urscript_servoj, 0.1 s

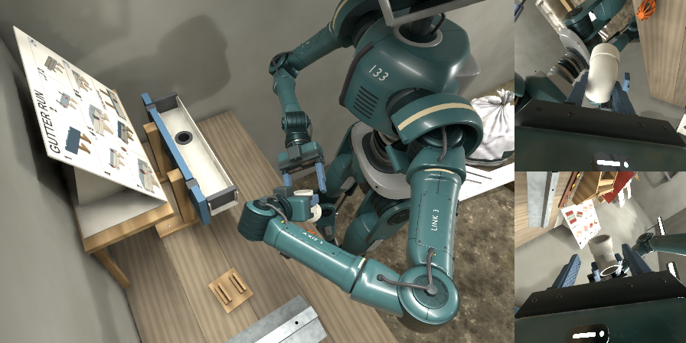R joints 40 21 -80 119 -136 21 -148, 272 177 289, 3 99 -15, -85 11 52, 76. L joints 80 69 -88 110 -43 92 116, 290 216 320, -60 -53 -60, 80 -39 -46, 44. Torso joints 504. Base. Camera 456 651 1043, -8 -59 -80, -99 12 0
servoj([0.6928, 0.3725, -1.3890, 2.0769, -2.3720, 0.3650, -2.5868]) # right
rq_move(79) # right
servoj([1.3975, 1.1997, -1.5397, 1.9257, -0.7538, 1.6039, 2.0241]) # left
rq_move(153) # left
set_torso([0.504])
set_base([0.000, 0.000, 0.0000])

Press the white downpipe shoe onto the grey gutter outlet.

servoj([0.6916, 0.3730, -1.3886, 2.0784, -2.3732, 0.3655, -2.5868]) # right
servoj([1.3980, 1.2004, -1.5395, 1.9279, -0.7537, 1.6031, 2.0256]) # left
rq_move(176) # left
set_base([0.000, -0.002, -0.0260])
